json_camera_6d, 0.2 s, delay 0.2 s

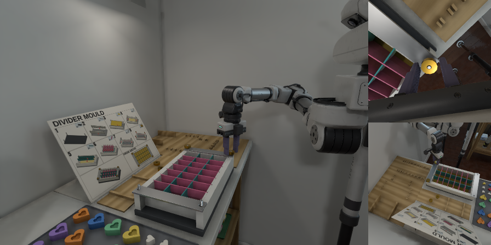R 188 112 806, 2 97 24, 86 -14 49, 38. Base. Camera 397, -3 -97 -24
{"arm": {"position": [0.188, 0.112, 0.806], "rotation": [-0.504, -0.192, 0.842, 0.863, -0.138, 0.485], "gripper": 0.038}, "base": [0.000, 0.000, 0.000]}

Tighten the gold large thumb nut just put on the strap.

{"arm": {"position": [0.188, 0.113, 0.806], "rotation": [-0.740, -0.141, 0.658, 0.672, -0.190, 0.716], "gripper": 0.038}, "base": [0.000, 0.000, 0.000]}
